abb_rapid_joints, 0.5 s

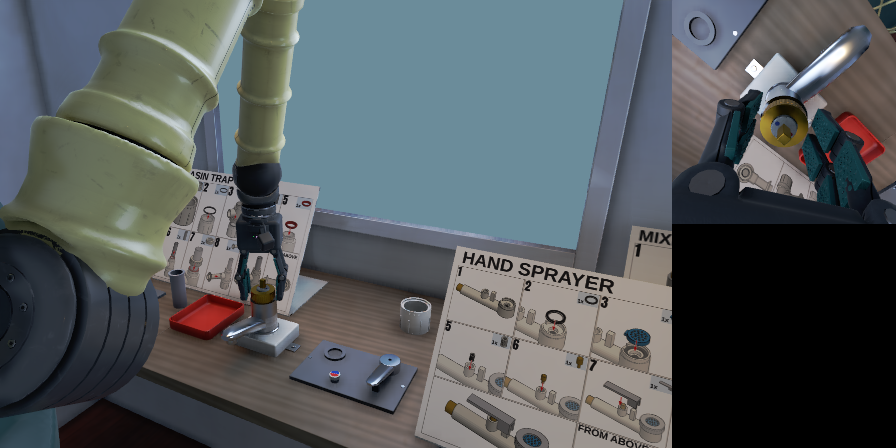R joints 147 12 9 126 -36 -27 23, 591 -207 120, 0 0 -100, -19 98 0, 56. Torso joints 629. Base. Camera -213 -502 556, 93 17 -34, 18 -98 1
MoveAbsJ [147.3,12.2,9.4,126.0,-35.5,-27.0,23.1], vmax, fine, tool0;
g_MoveTo 55.8;
Set_torso [629.0];
Set_base [0.0,0.0,0.0];

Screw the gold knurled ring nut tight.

MoveAbsJ [144.1,24.6,18.1,125.9,-56.7,-37.0,-20.4], vmax, fine, tool0;
Set_base [0.1,0.0,0.0];
